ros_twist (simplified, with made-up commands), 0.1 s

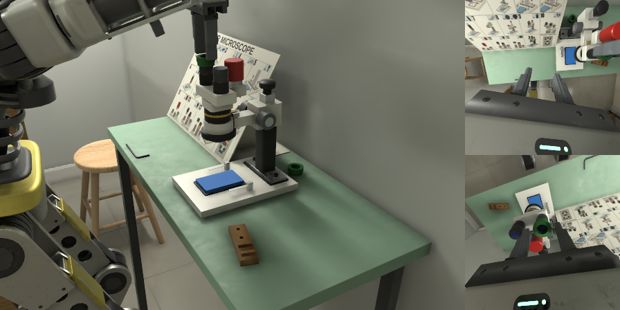R 360 -71 301, 1 0 -100, -2 100 0, 49. L 307 80 323, 34 -7 -94, -21 -98 0, 42. Base. Camera 78 -847 484, 36 82 -44, 92 -40 -1

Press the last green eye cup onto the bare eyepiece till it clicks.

right_twist: {linear: {x: 0.009, y: 0.003, z: 0.034}, angular: {x: 0.00, y: 0.00, z: 0.00}}
right_gripper: {position: 0.049}
left_twist: {linear: {x: 0.000, y: 0.000, z: 0.000}, angular: {x: 0.00, y: 0.00, z: 0.00}}
left_gripper: {position: 0.042}
cmd_vel: {linear: {x: 0.000, y: 0.000}, angular: {z: 0.00}}
